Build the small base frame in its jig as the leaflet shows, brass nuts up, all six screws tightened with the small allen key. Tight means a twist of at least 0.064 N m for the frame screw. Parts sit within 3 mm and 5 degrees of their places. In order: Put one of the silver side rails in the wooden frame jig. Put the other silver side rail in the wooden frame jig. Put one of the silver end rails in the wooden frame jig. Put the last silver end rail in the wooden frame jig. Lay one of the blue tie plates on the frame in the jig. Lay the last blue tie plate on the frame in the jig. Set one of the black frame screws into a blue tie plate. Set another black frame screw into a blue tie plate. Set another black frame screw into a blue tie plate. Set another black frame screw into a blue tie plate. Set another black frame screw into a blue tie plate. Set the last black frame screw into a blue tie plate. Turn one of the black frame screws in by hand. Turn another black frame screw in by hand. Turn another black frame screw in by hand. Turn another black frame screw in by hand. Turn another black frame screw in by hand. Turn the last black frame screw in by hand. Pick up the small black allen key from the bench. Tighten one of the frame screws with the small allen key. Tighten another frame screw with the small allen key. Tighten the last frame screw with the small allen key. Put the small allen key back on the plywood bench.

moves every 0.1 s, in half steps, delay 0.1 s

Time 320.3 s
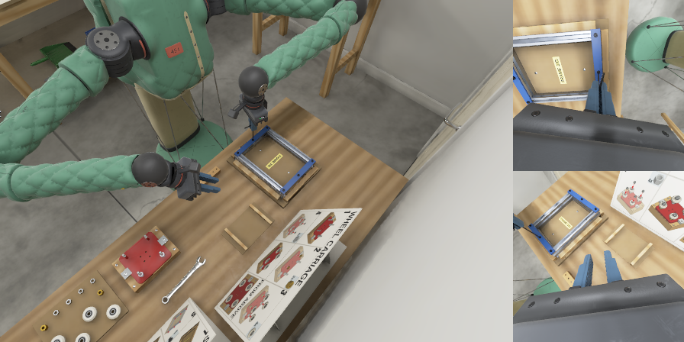C560 R471701352569570515521500402022e308678348 L497710414500600500458500591003e580654509

L500498502498602500500
L500498502500602500500
L500498500500604500500
L500498500500604500500
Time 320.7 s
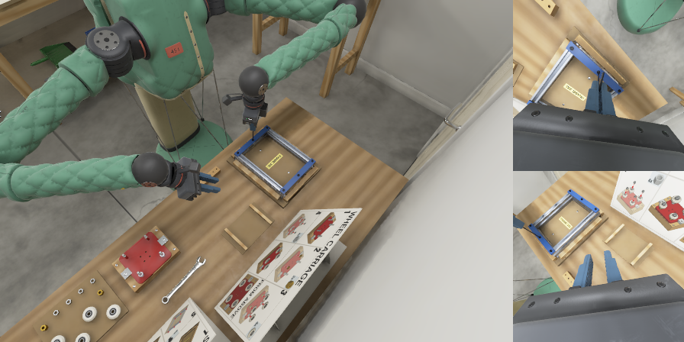C560 R471701352569570515521500402022e308678348 L497710414500600500530500595003e581657509

L500498502498604500500e500514496
L500498502498604500500
L500498500500604500500
L498498500500598500500
